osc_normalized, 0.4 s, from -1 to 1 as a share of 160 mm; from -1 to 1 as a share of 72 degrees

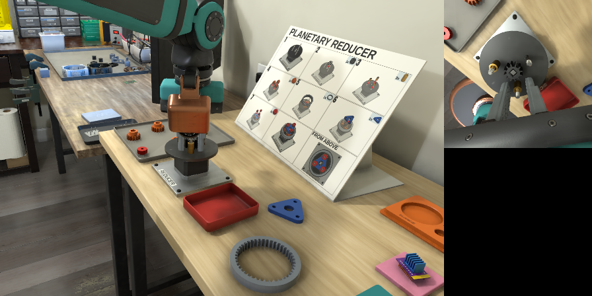R 481 236 85, 0 0 -100, 92 -40 0, 26. Camera 255 -378 394, 39 81 -43, 91 -41 5

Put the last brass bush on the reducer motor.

[-0.001, 0.000, 0.147, 0.000, 0.000, 0.000, 0.53]
